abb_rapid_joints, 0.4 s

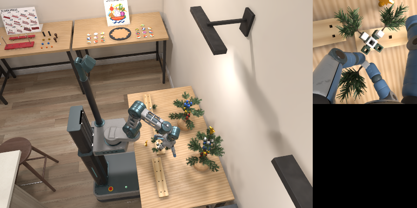R joints 9 28 7 110 -14 79 -62, 453 -161 153, -20 21 -96, 78 63 -3, 8, tips 0 -12 157, 98 0 156, 0 15 157, -109 0 151. Torso joints 594. Base. Camera 303 -984 1665, 7 63 -77, 99 -12 -1
MoveAbsJ [9.2,27.5,7.2,109.7,-13.8,79.2,-62.5], vmax, fine, tool0;
g_MoveTo 8.3;
Set_thumb [0.0,-12.3,157.0];
Set_index [97.9,0.0,155.9];
Set_middle [0.0,14.9,156.9];
Set_ring [-108.6,0.0,150.6];
Set_torso [593.6];
Set_base [0.0,0.0,0.0];

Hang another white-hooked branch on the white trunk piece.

MoveAbsJ [9.6,25.1,6.8,112.4,-13.8,78.8,-67.9], vmax, fine, tool0;
g_MoveTo 0.0;
Set_thumb [0.0,-0.5,150.4];
Set_index [97.5,0.0,156.0];
Set_middle [0.0,-3.5,146.3];
Set_ring [-108.9,0.0,150.3];
